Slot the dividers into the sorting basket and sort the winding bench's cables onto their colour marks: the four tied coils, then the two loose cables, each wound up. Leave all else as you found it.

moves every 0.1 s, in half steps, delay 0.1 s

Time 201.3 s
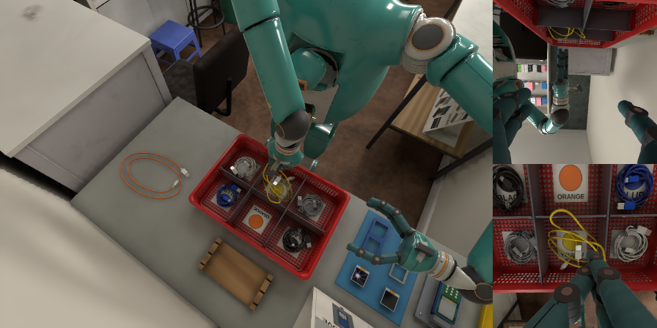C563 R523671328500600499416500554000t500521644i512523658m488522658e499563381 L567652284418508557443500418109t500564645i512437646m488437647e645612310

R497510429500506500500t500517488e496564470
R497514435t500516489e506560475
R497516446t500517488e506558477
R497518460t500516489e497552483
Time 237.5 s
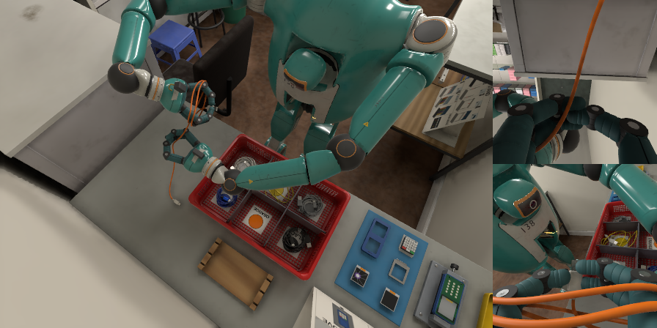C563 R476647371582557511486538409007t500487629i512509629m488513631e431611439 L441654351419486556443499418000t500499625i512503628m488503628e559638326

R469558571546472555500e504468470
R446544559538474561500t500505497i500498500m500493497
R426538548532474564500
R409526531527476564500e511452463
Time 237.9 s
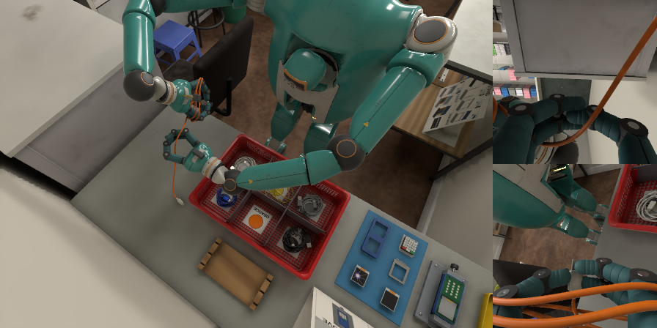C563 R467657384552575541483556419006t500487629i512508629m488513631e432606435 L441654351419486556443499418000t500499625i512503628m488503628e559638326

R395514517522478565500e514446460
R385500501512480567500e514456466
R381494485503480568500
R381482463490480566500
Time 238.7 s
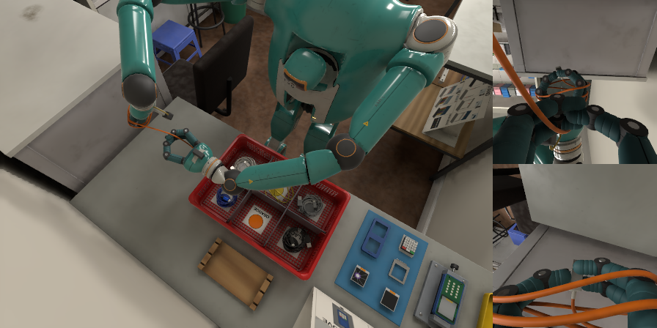C563 R416654372458583537461520410005t500487629i512506629m488513631e437592423 L441654351419486556443499418000t500499625i512503628m488503628e559638327

R441490378439478529500e500496497
R464496367433478518500e499510501
R484498361429478508500e496520504
R505500366428476495500e491526508
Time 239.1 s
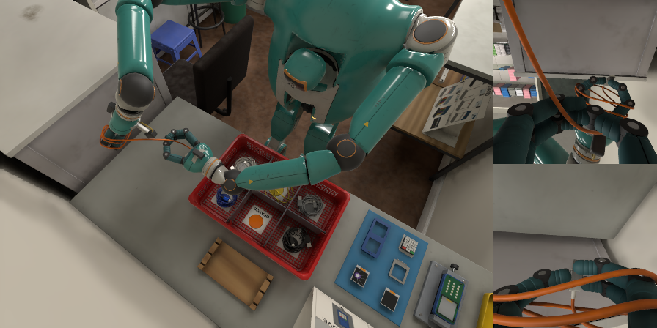C563 R406652347443582498472479406005t500487629i512506629m488513631e437592422 L441653351419486556443499418000t500499625i512503628m488503628e559638326

R520500373428476484500e489532514
R533486388431474473500
R544482405436474464500
R555472425444474455500
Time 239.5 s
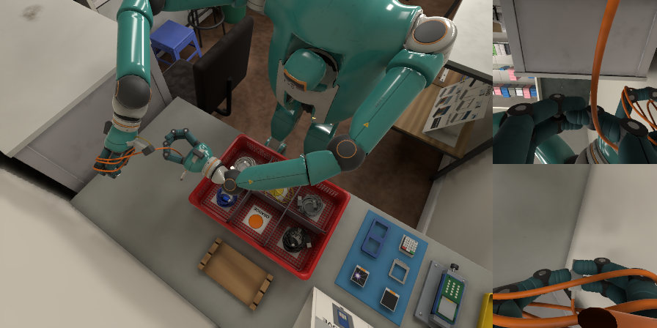C563 R412651321459576450481439423005t500487629i512506628m488513631e435598424 L441654351419486556443499418000t500499625i512503628m488503628e559638326

R565464441451472447500
R571456463461472443500
R574454486471472439500
R578448510482470436500
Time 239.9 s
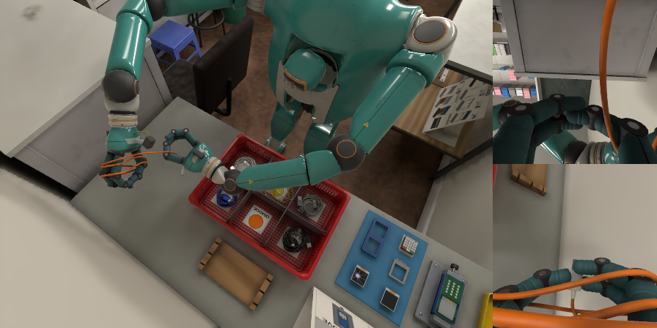C563 R427644310498565424467428440005t500487629i512506628m488513631e433604428 L441654351419486556443499418000t500499625i512503628m488503628e559638326

R581446530492468438500
R583446550503468438500
R583452567512468438500e497516523
R579462577519468445500e497506523
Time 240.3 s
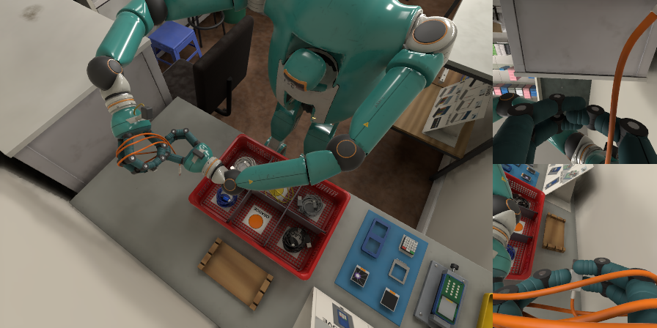C563 R445633318542554427451446432005t500487629i512506629m488513631e432611433 L441654351419486556443499418000t500499625i512503628m488503628e559638326

R570472579523470455500
R556486568523474466500
R541492552518480476500
R521494530511490486500
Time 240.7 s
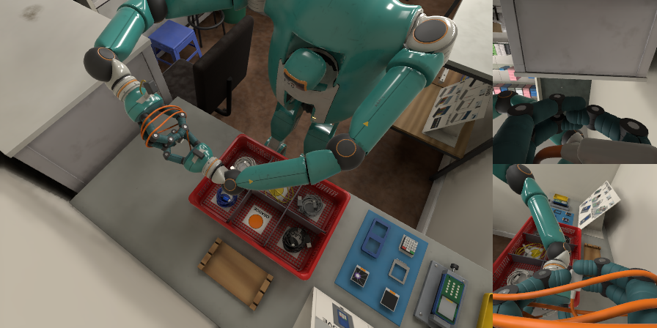C563 R460629333569548446454472416005t500487629i512506628m488513631e432611438 L441654351419486556443499418000t500499625i512503628m488503628e559638327

R507496510
R501500501
hold
hold
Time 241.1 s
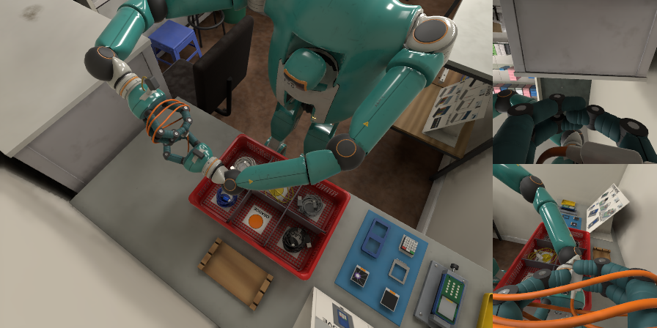C563 R462629336572547450455477414005t500487629i512506629m488513631e432612438 L441654351419486556443499418000t500499625i512503628m488503628e559638327

hold
hold
hold
hold
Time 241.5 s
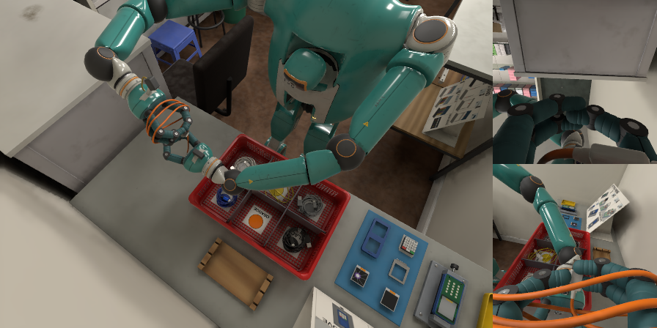C563 R462628336572547450455477414005t500487629i512506629m488513631e432612438 L441654351419486556443499418000t500499625i512503628m488503628e559638327

hold
hold
hold
hold
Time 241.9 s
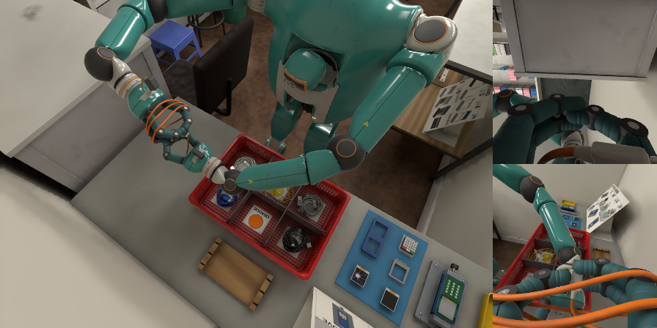C563 R462628336572547450455477414005t500487629i512506629m488513631e432612438 L441654351419486556443499418000t500499625i512503628m488503628e559638327

hold
hold
hold
hold
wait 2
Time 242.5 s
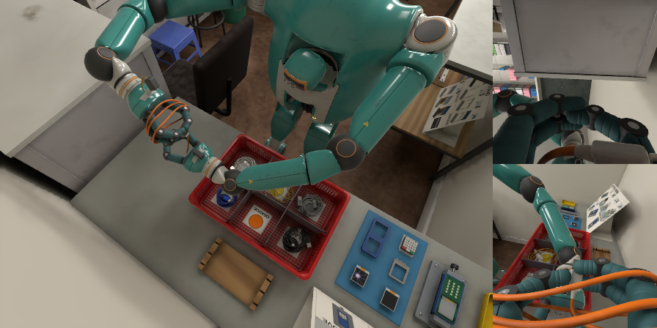C563 R462628336572547450455477414005t500487629i512506629m488513631e432612438 L441654351419486556443499418000t500499625i512503628m488503628e559638327

hold
hold
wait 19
L501500499t500489493i500510493m500510493
L504502499t500505508i500492509m500493509
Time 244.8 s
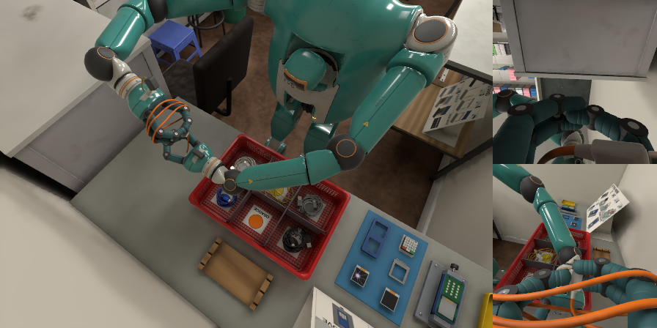C563 R462628336572547450455477414005t500487629i512506629m488513631e432612438 L441654351419486556443499418000t500499625i512503628m488503628e559638327

Rt500504498m500493498 L506502497t500537520i500462519m500462519
Ri500501501 L507502496t500559519i500444517m500444517
L510502493t500558515i500441512m500441512
L516502490t500538502i500460501m500460501
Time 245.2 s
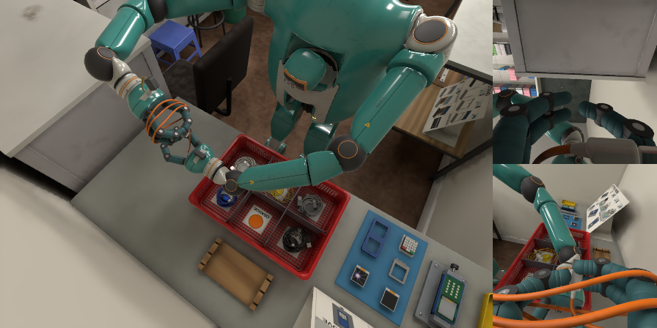C563 R462628336572547450455477414005t500487629i512507629m488513632e432612438 L442654350419486556443499418055t500538646i512466648m488466648e561639325

L531504480
L550510465t500507499
L569514451e562500458
L584514445e572496454
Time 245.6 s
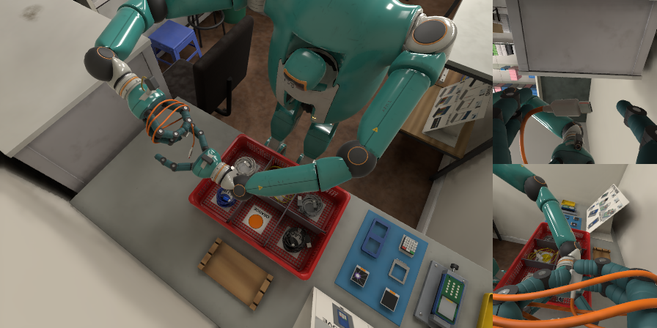C563 R462629336572547450455477414006t500487629i512507629m488513632e432612438 L451656345418486556443499418109t500564646i512438647m488438647e570639319

L591512441
R503496497 L591508441
R520484486 L592500445499502499500
R538472473 L596498449497502494500
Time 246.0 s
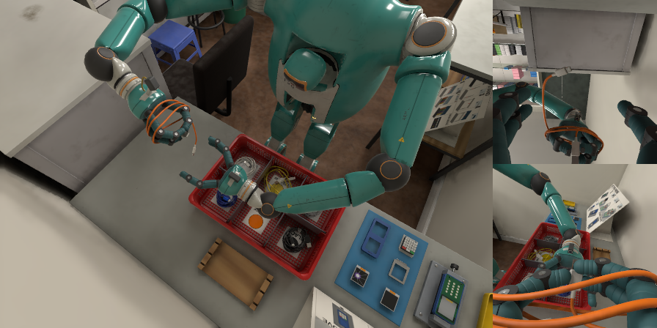C563 R462628336572547449455477414006t500487629i512507629m488513632e432612438 L467658333418486556444499417109t500564646i512437647m488437647e584639312

R552470462503500500500 L598498454497500494500
R558476454504502499500e509482455 L595498454496500496500e581466476
R558486448506504497500e511484449 L595494451496502496500
R557494444507504496500e516488445 L595490451496502496500
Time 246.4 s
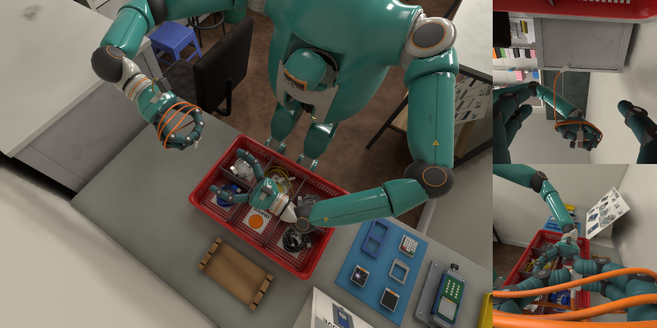C563 R474622327572548450454479414006t500487629i512507629m488513632e434608428 L491657321418491556444499417110t500564646i512437647m488437647e607630304

R557498441507504496500 L599492452497502494500
R557498441507506496500 L602492452497502494500
R558498442508506497500 L601492451496500496500
R557500444508506497500 L598492454496500496500
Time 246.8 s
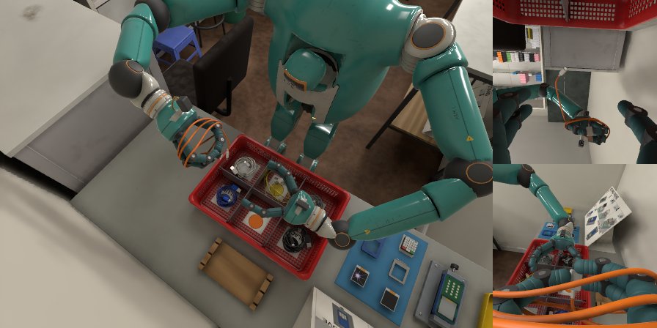C563 R484622316572548451451485414006t500487629i512507629m488513632e437607418 L510656312418496557443500418110t500564646i512437647m488437647e620625304

R557500444507506496500 L598492454496502496500e557466509
R557500444507506496500 L598492454497502494500e549466510
R557498444507506496500 L598494454497500494500e548470511
R560500444508506497500 L596496455497500494500e544476513
